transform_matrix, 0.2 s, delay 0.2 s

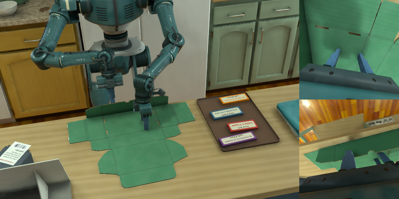R 463 -75 936, 25 1 -97, -2 100 0, 0. L 571 50 875, 0 0 -100, 100 2 0, 55. Base. Camera 1850 -114 1938, -80 12 -59, 18 98 -4
right matrix: -0.968 -0.019 0.250 0.463 -0.018 1.000 0.007 -0.075 -0.250 0.003 -0.968 0.936; gripper: 0.000
left matrix: -0.018 1.000 0.003 0.571 1.000 0.018 -0.005 0.050 -0.005 0.003 -1.000 0.875; gripper: 0.055
base: 0.000 0.000 0.000

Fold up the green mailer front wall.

right matrix: -0.980 -0.019 0.197 0.505 -0.018 1.000 0.005 -0.074 -0.197 0.002 -0.980 0.917
left matrix: -0.016 1.000 0.000 0.569 1.000 0.016 -0.002 0.052 -0.002 0.000 -1.000 0.867
